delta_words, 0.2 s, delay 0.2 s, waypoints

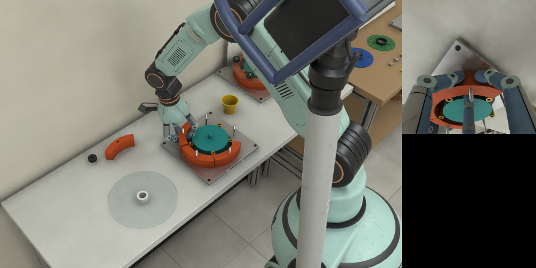R -56 1053 1011, 16 99 2, 59 -12 80, 24, tips 0 -18 145, 16 11 145, -21 12 146. Base. Camera 1932, 0 72 69, 100 -1 0

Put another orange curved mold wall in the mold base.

R up 4 tipaway 0 open 5t500497500i503501500m497501500 B500500500
